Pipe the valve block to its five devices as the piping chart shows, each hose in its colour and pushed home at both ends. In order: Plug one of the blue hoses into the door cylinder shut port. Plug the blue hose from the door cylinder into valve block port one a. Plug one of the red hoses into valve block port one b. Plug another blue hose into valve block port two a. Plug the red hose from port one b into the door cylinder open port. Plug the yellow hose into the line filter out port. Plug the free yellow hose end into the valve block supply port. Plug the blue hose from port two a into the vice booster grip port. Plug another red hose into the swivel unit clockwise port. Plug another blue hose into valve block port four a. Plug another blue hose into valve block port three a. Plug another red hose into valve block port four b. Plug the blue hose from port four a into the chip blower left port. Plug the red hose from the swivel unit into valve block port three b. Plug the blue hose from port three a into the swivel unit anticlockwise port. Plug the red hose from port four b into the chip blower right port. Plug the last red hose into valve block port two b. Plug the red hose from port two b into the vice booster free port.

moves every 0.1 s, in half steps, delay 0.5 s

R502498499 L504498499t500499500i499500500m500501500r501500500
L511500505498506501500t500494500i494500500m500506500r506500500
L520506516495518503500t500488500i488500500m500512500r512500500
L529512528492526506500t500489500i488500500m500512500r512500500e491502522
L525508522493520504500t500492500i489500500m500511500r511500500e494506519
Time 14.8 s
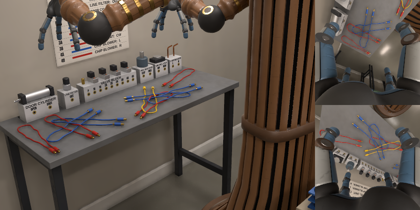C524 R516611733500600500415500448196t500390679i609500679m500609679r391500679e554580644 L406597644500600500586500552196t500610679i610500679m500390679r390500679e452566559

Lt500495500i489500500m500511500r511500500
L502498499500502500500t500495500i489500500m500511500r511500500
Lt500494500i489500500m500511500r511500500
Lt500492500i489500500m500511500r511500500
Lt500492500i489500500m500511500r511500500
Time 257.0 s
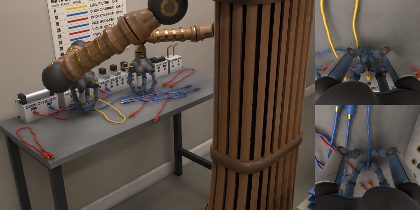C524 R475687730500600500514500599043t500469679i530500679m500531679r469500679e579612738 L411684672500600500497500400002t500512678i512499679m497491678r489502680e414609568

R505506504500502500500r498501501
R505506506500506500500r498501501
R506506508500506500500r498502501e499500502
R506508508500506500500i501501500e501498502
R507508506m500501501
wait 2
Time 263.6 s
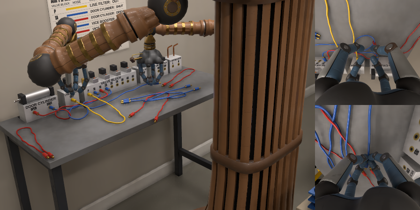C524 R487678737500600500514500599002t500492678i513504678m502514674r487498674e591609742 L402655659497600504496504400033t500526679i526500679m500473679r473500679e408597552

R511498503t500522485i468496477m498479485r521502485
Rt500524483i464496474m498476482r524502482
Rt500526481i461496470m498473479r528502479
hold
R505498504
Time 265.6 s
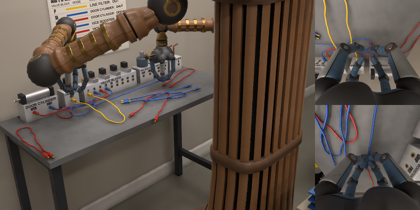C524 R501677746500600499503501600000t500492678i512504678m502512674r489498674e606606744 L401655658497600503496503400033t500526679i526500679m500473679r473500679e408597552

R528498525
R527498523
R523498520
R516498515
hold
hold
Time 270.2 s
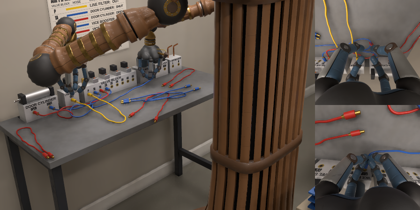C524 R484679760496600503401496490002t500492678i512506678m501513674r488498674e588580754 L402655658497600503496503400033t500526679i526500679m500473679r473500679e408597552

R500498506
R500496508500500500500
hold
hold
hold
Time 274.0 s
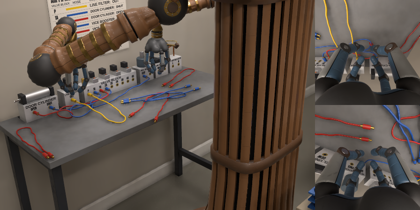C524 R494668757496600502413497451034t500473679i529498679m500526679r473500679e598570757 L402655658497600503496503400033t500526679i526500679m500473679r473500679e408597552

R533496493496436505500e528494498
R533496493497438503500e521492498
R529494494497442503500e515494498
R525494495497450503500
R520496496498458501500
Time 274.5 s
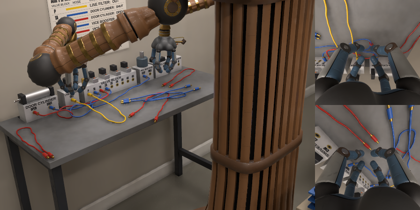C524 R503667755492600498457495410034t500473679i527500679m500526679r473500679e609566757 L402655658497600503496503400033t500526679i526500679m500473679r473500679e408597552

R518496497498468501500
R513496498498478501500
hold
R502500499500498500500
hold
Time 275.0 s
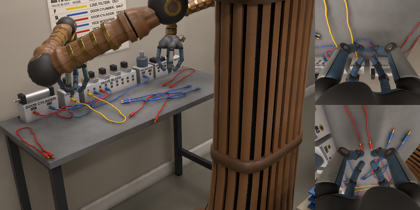C524 R511666753492599491512492401034t500473679i527500679m500526679r473500679e617564756 L402655658497600503496503400033t500526679i526500679m500473679r473500679e408597552

hold
hold
hold
R501498498
hold
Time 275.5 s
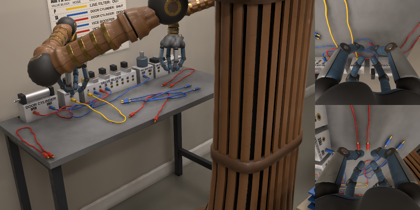C524 R513665753493599488530490405034t500473679i527500679m500526679r473500679e618564756 L402655659497600503496503400033t500526679i526500679m500473679r473500679e408597552

R501498496
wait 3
R503516503505500497500
R505538506508498494500e476508503
R506556508512498493500e470512503
R509566511515500492500
R508566507512500493500
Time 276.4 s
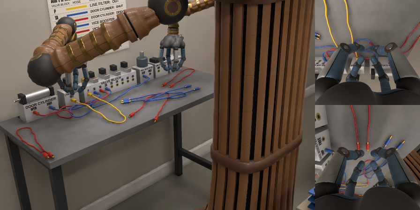C524 R513665753493599488530490405034t500473679i527500679m500526679r473500679e618564756 L402655658497600503496503400033t500526679i526500679m500473679r473500679e408597552

R507560504509500497500
R504544501
R501530498
R501514498
R502504499
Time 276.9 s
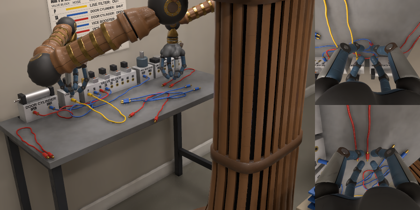C524 R515679755499600497530497405034t500473679i527500679m500526679r473500679e613567756 L402655659497600503496503400033t500526679i526500679m500473679r473500679e408597552

hold
hold
Rt500502500i498500500m500498500r502500500
Rt500504500i496500500m500495500r505500500
Rt500504500i496500500
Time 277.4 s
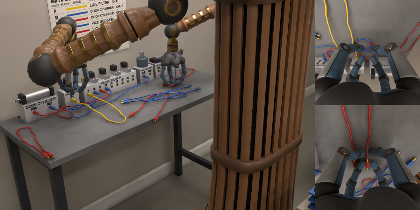C524 R515688756500600500530500405033t500474679i527500679m500526679r474500679e611573755 L402655658497600503496503400033t500526679i526500679m500473679r473500679e408597552

Rt500504500i496500500m500496500r505500500
Rt500504500i496500500m500501500r499500500
Rt500504500i496500500r499500500
Rt500504500i496500500
Rt500504500i496500500
Rt500504500i496500500
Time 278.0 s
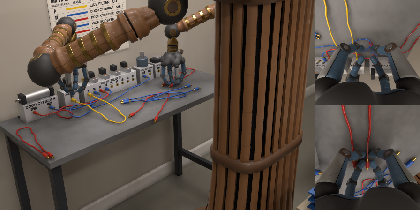C524 R515688756500600500530500405025t500478678i523500679m500522679r478500679e611573755 L402655658497600503496503400033t500526679i526500679m500473679r473500679e408597552

Rt500504500i496500500
Rt500504500i496500500
Rt500504500i495500500
Rt500505500i495499500
Rt500506500i494499500
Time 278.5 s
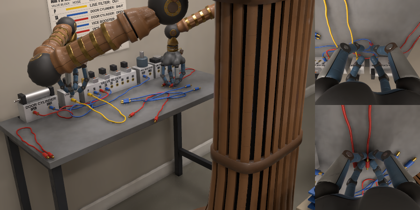C524 R515688756500600500530500405019t500484678i517500678m500523678r477500679e611573755 L402655658497600503496503400033t500526679i526500679m500473679r473500679e408597552

R501504496t500507499i499499499
R501496496t500504498i496499498m500499500r502500500
R500484494t500514491i480498488m500483492r517500492e495488503
R501466498t500523484i466497477m500470482r530500482
R502454499
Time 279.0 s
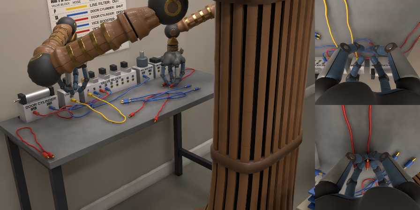C524 R515687756500600500530500405016t500488680i514501680m500523679r477500679e611573755 L402655658497600503496503400033t500526679i526500679m500473679r473500679e408597552

R503458497t500514492i477495486m499488493r512500493
R501466498t500512493i479495488m499491495r509500495
R499480498
Rm499490494
hold
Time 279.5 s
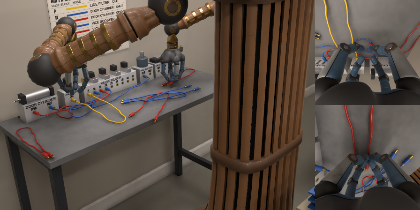C524 R515682756500600500530500405000t500494678i511505679m501513675r488500674e611570756 L402655659497600503496503400033t500526679i526500679m500473679r473500679e408597552

hold
R502498499
hold
hold
hold
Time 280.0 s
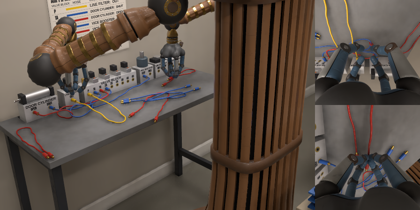C524 R515677756500600500530500405001t500493678i511505680m500514675r487500675e612566756 L402655658497600503496503400033t500526679i526500679m500473679r473500679e408597552

hold
R502498501498510501500
R503498503495522503500
R505498506492532506500e514516496
R504496507491540508500t500514492i477495486m500488493r512500493
R504494507491546510500i477495485
R506496508491548510500t500516489i473495482m500484490r515500490
R506496508493550510500t500519487i469495478m500480487r519500487e533522489
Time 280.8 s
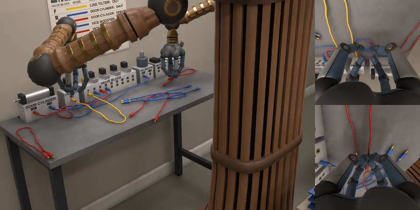C524 R515677756499600498525499403001t500493678i511505680m500514675r487500675e613567756 L402655658497600503496503400033t500526679i526500679m500473679r473500679e408597552

R504496507495550511500t500522485i465495475m499477484r523500484e533518489
R505498506495548509500t500524483i462495471m499474481r526500481
R505498506496550507500t500526480i459495467m499471478r529500478
R507498506498550506500
R505498506500550506500t500526481
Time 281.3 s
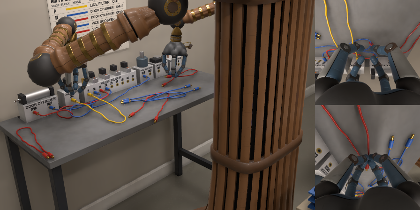C524 R516676758489599492484491402000t500494678i511505680m501514675r487500675e621572754 L402655658497600503496503400033t500526679i526500679m500473679r473500679e408597552

R505498506501550504500e513516491
R505498504499550502500
R503500503500550500500
R503500505501550498500
R502500507501550498500
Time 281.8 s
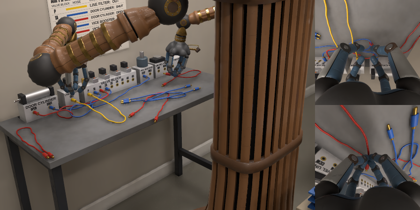C524 R517676761479598497442485420000t500495678i511505679m500513674r488500674e630577750 L402655659497600503496503400033t500526679i526500679m500473679r473500679e408597552

R500500508499548498500e479516502
R494502513497544495500e469512507
R490502518496542493500e460512509
R485506523494538492500e449512510
R477508527494530492500
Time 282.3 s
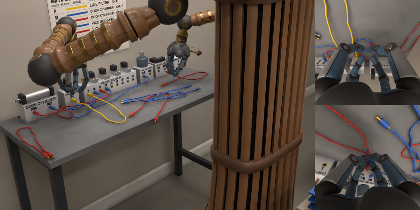C524 R517676763480598507411485457000t500495678i511505679m500513674r488500674e633582748 L402655659497600503496503400033t500526679i526500679m500473679r473500679e408597552

R472510531492520491500t500523483i462495470m499474481r525500481
R469510533492510491500t500517488i469495478m499481488r518500488
R474506530494504492500t500512493i477495486m499489494r511500494
R482502520495500494500t500512492i476495485m499489493r511500493
R491498510t500512493i477495486m499490494r510500494
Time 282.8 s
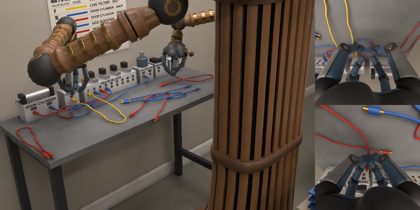C524 R515677768489599509401489496000t500495677i511505680m501513674r488500674e626586749 L402655659497600503496503400033t500526679i526500679m500473679r473500679e408597552

R499498502t500511493i478495486
hold
hold
hold
R498494506497502497500
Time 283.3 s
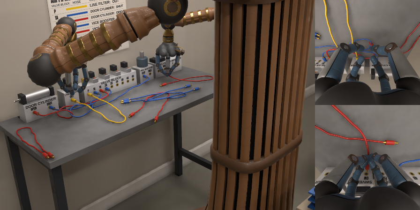C524 R508680776496600503400496503000t500495678i512505680m501513675r487501675e612587752 L402655659497600503496503400033t500526679i526500679m500473679r473500679e408597552

R495490511493502494500
R491488510493500494500
R491492508495500494500
R494498507
R496504505
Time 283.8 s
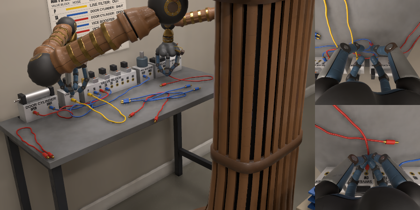C524 R508680776496600503400496503000t500495678i512505680m501513675r487501675e611587752 L402655658497600503496503400033t500526679i526500679m500473679r473500679e408597552

R496504505
R494504507
R494504507e480498502
R494504505
R496500505
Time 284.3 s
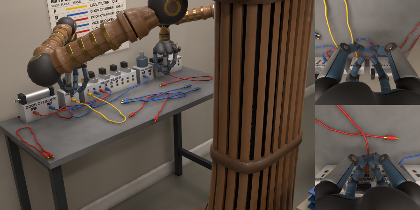C524 R506678779501600499400501504000t500495678i512505680m501513675r487501675e605585753 L402655659497600503496503400033t500526679i526500679m500473679r473500679e408597552

R499496504
R498494506t500513492i475495485m499488493r512500493
R498494506t500516490i472496481m499484490r516500490
R498494506t500518487i468496477m499481487r519500487
Rt500521485i465496473m499478484r523500484
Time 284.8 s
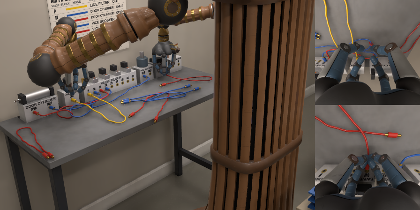C524 R504680781501600499400501504000t500495678i512505680m501513675r487500675e602585753 L402655659497600503496503400033t500526679i526500679m500473679r473500679e408597552

Rt500523483i461495470m499474481r526500481
Rt500526481i458495466m499471478r529500478
R500498500501500502500
R502500499508500509500
R504500501515500513500
